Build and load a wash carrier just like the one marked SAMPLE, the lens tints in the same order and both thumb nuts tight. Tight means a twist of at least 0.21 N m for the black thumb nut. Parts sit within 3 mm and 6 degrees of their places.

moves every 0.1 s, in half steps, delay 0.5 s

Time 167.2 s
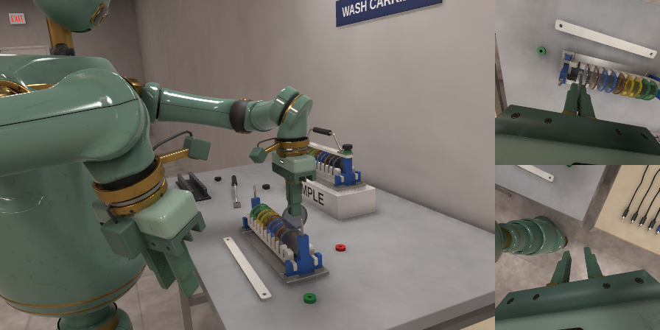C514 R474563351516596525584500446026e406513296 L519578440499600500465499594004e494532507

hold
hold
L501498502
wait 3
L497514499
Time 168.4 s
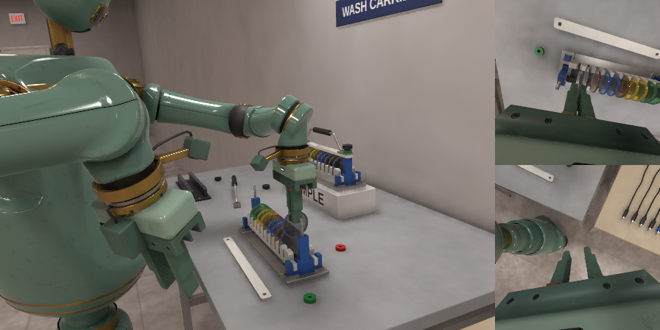C514 R474563351516596525584500446026e406513296 L519581441499600500465500594004e493535507

L500526500497500499500
L498522501
L498512501
hold
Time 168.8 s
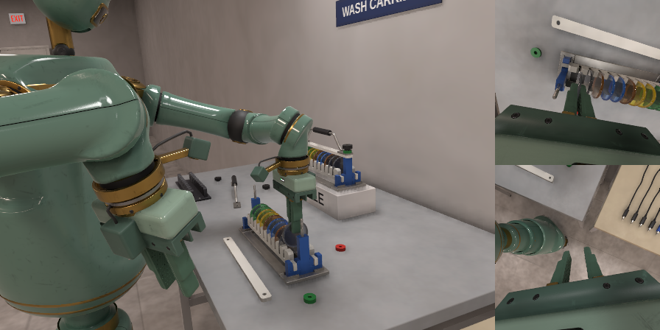C514 R474563351516596525584500446026e406513296 L519587440499600500465500594004e492539507

hold
L500504500500500500514
L500504500500500500510
hold
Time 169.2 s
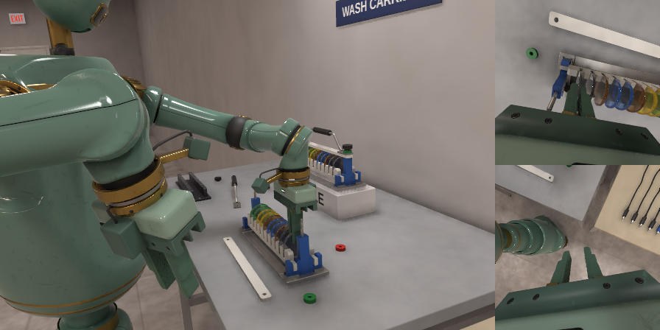C514 R474563351516596525584500446026e406513296 L519593440499600499465501594004e490543507

hold
L498484501e501496497
L498464501
L496452502
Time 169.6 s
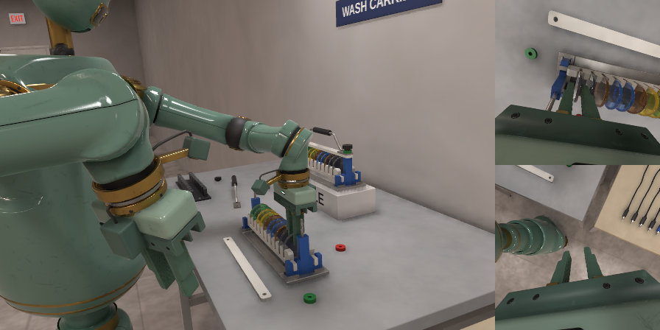C514 R474563351516596525584500446026e406513296 L519594440499600499465501594018e490543507

L490454503501498502500
L480464505501484502500
L469478509500464500500
L459486511500448500500
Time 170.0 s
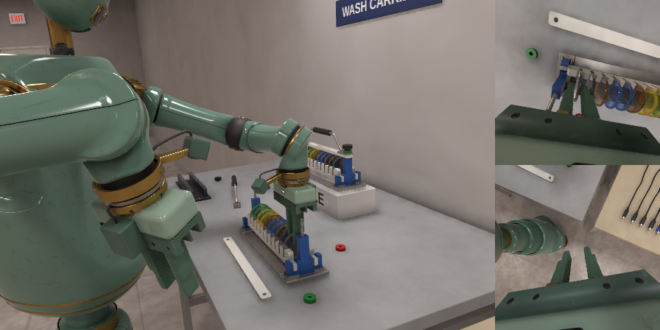C514 R474563351516596525584500446026e406513296 L519592440499600499465501594014e490543507

L451490513501440502500
L447494515502434504500
L445496516501434502500
L445502516501434502532e497486521
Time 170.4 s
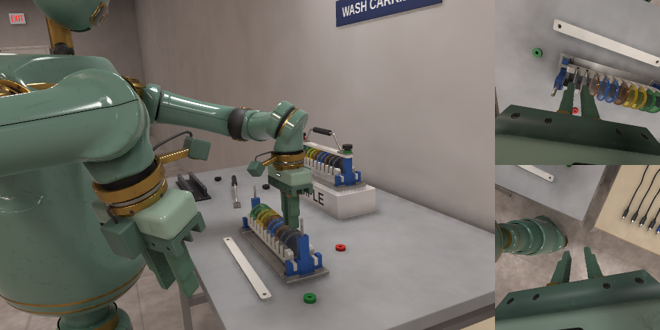C514 R474563351516596525584501446026e406512296 L516583441499600499457501590014e492537508

L445508516501432502500e496490520
L449514514501432502500e496492515
L453522512501432502500e497498513
L461532511501434502500e495508509
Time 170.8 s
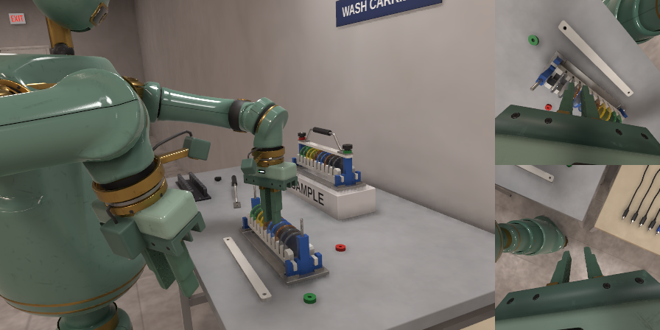C514 R474563351516596525584501446026e406512296 L505581444499600499422500562014e492532514

L472540507501438502500
L482538504501448502500
L492530502501460502500
L496520500500476500500
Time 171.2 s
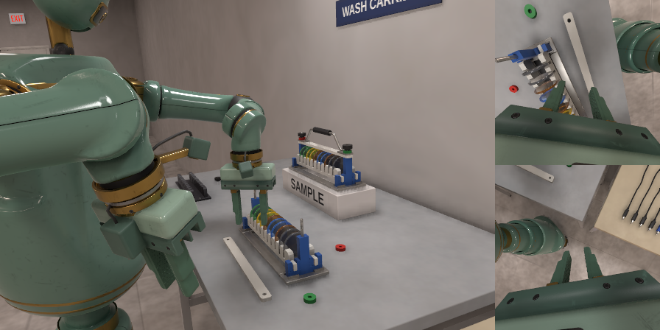C514 R474563351516596525584501446026e406512296 L494584447500600499402500517046e491529519

L498508501500490500500
hold
hold
hold
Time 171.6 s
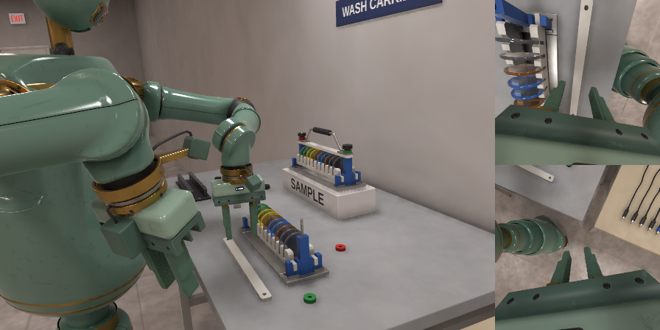C514 R474563351516596525584500446026e406513296 L489592448499600499403499475046e490532520

L502516499
L501534497
L499546498
L500550500
L500546500499500498500
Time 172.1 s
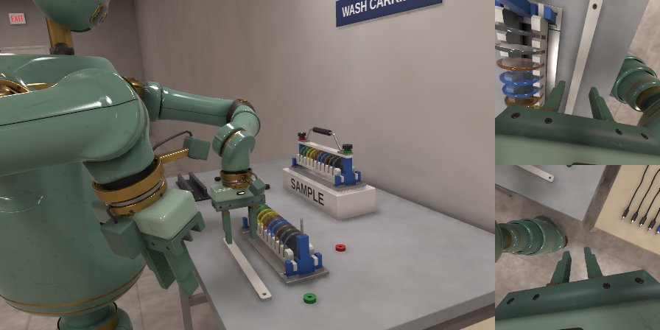C514 R474563351516596525584500446026e406513296 L489593448499600499405499468046e490533520

L500534500
L500522500
L497516499
hold
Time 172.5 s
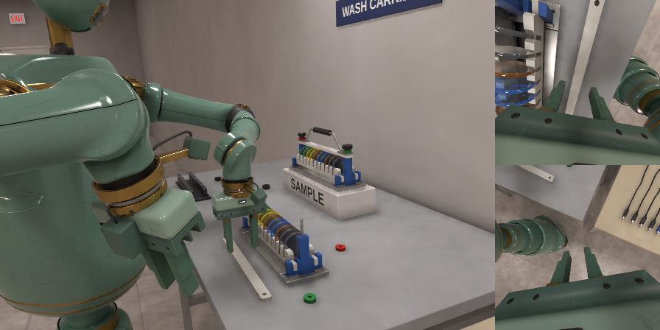C514 R474563351516596525584500446026e406513296 L489600448499600500405499468046e489537519

hold
L500498500
L501498502500500500469
hold
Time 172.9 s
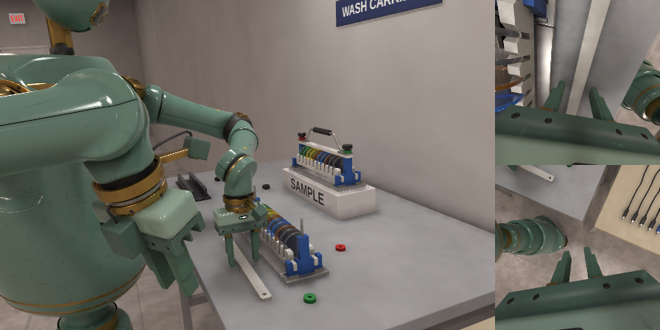C514 R474563351516596525584500446026e406513296 L489608448499600499405499468046e487542519

L500500500
hold
L500488500
L498468501500500500492
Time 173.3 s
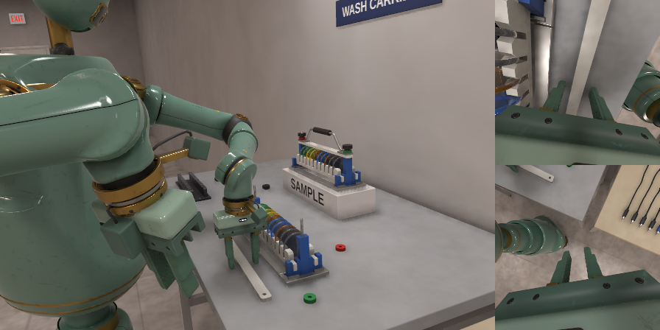C514 R474563351516596525584500446026e406513296 L489609447499600499405499468046e487543519

L500454500
L500454500
L500464500
hold
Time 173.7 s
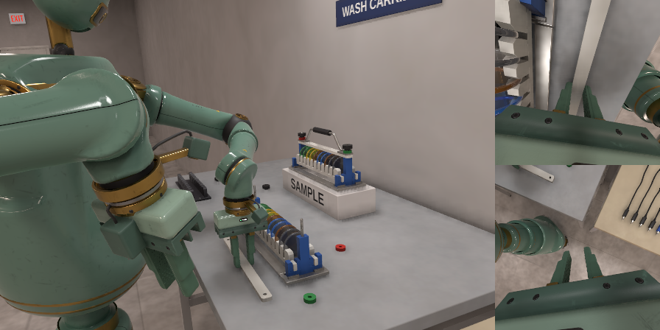C514 R474563351516596525584500446026e406513296 L489608448499600499405499468021e487543519

hold
hold
hold
L501476502
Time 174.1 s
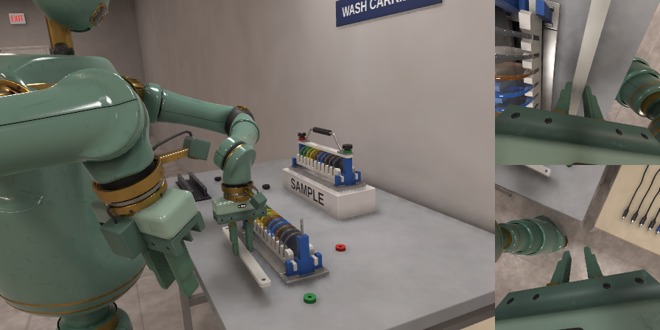C514 R474563351516596525584500446026e406513296 L489600448500600499405499468021e489537520

L503452505e505472506
L514428515500498500500e505454515
L529412526e505438524
L549408540501498502500e498434537
L562416549501496502500e490442543
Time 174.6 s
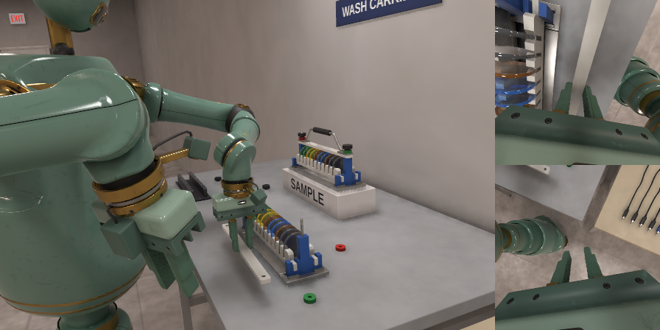C514 R474563351516596525584500446026e406513296 L489599448499600499405499468021e489536519

L567432554
L562452552
L545480538502498499500
L529502523
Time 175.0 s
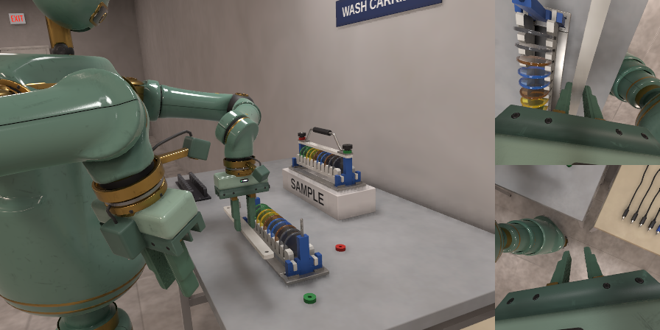C514 R474563351516596525584500446026e406513296 L492585451500600499406499467021e490527523

L514506511
hold
hold
hold
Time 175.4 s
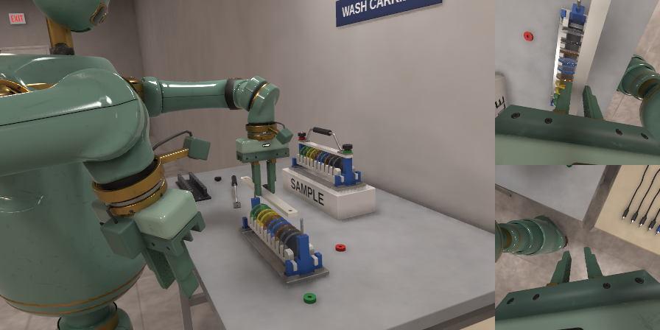C514 R474563351516596525584500446026e406513296 L505570461499600499406498466021e488517532

hold
L499510498498500501500
L499522498
L500524500
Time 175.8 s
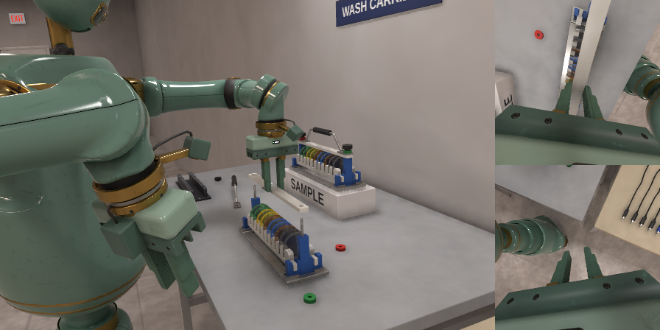C514 R474563351516596525584500446026e406513296 L510570465499600499406499465021e487517533

L500520500
L500518500
L497518499
hold
hold
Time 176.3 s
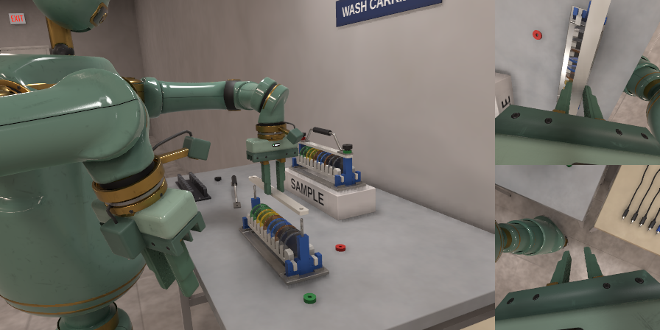C514 R474563351516596525584500446026e406513296 L510573464499600499406498465021e487519533

L500498500
hold
L500500500
L498508501
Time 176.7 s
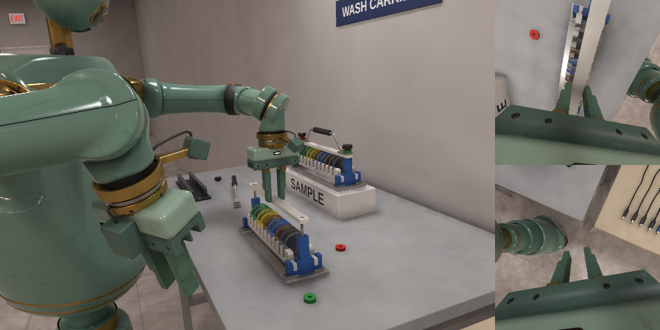C514 R474563351516596525584500446026e406513296 L510577464499600499406498465021e486522533

L498518501
L498524501
L500524500
L500522500
L498520501
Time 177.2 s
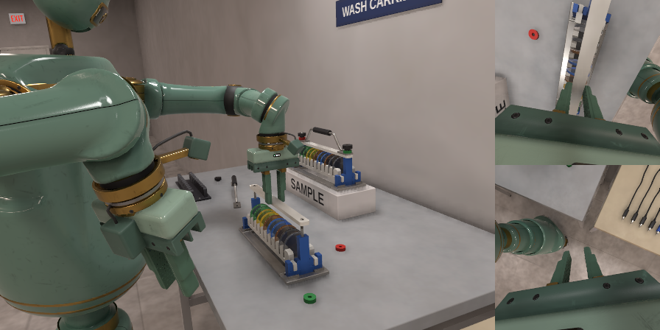C514 R474563351516596525584500446026e406513296 L510578464499600499406498465021e486522533

L498512501
hold
hold
L500504500498500501514
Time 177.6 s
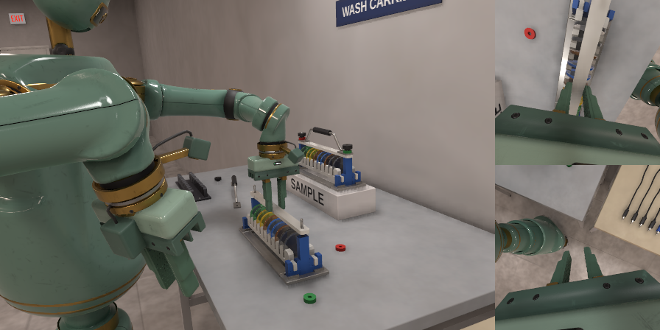C514 R474563351516596525584500446026e406513296 L510583464499600499406498465021e486525533

hold
hold
hold
L498498501
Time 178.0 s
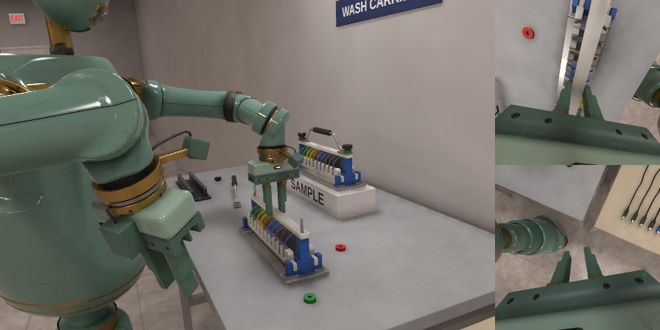C514 R474563351516596525584500446026e406513296 L510585464499600499406499465021e486527533

L498488505
L499476516
L501478542500502500500
L502488571502506499500
L500496598502508499500
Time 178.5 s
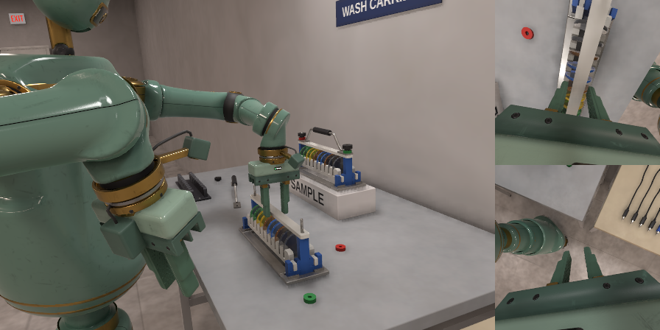C514 R474563351516596525584500446026e406513296 L510586464499600498406498465035e486527533

L498500617500508500500
L492502624500508500500
L488502624503508501500
L483502622503508501500
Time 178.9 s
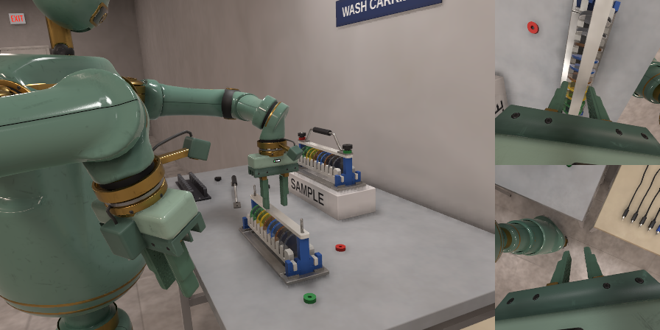C514 R474563351516596525584501446026e406513296 L510582470499600498406499466035e484525537

L480502622503508501500
L474502622502508499500
L469500622500506500500
L466500622500506500500
